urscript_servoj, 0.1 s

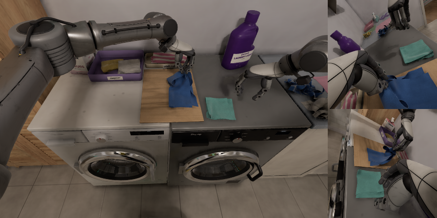R joints 79 89 -88 120 103 -36 -14, 580 -326 124, 0 -1 -100, 58 82 -1, 39, tips 14 23 134, 24 78 136, 6 78 135, -11 79 131. L joints 88 27 -78 72 106 -47 -22, 732 -92 127, 1 -5 -100, -23 97 -5, 0, tips 18 -45 133, 24 -59 136, 6 -60 135, -11 -54 131. Torso joints 706. Base. Head 0 49. Camera 134 -2 552, 66 0 -76, 0 -100 0
servoj([1.3859, 1.5474, -1.5335, 2.0915, 1.8010, -0.6292, -0.2370]) # right
rq_move(159) # right
set_thumb([0.014, 0.023, 0.134]) # right
set_index([0.024, 0.078, 0.136]) # right
set_middle([0.006, 0.078, 0.135]) # right
set_ring([-0.011, 0.079, 0.131]) # right
servoj([1.5357, 0.4775, -1.3600, 1.2506, 1.8504, -0.8231, -0.3767]) # left
rq_move(255) # left
set_thumb([0.018, -0.045, 0.133]) # left
set_index([0.024, -0.059, 0.136]) # left
set_middle([0.006, -0.060, 0.135]) # left
set_ring([-0.011, -0.054, 0.131]) # left
set_torso([0.706])
set_base([0.000, 0.000, 0.0000])
set_head([0.0002, 0.8514])

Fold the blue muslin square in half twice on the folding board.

servoj([1.3868, 1.5478, -1.5326, 2.0910, 1.8035, -0.6306, -0.2381]) # right
rq_move(160) # right
set_index([0.024, 0.078, 0.135]) # right
set_ring([-0.011, 0.080, 0.131]) # right
servoj([1.5329, 0.4354, -1.3517, 1.1454, 1.8789, -0.8418, -0.4363]) # left
set_thumb([0.020, -0.065, 0.124]) # left
set_index([0.022, -0.045, 0.129]) # left
set_middle([0.006, -0.052, 0.132]) # left
set_ring([-0.011, -0.053, 0.131]) # left
set_base([0.000, 0.000, -0.0001])
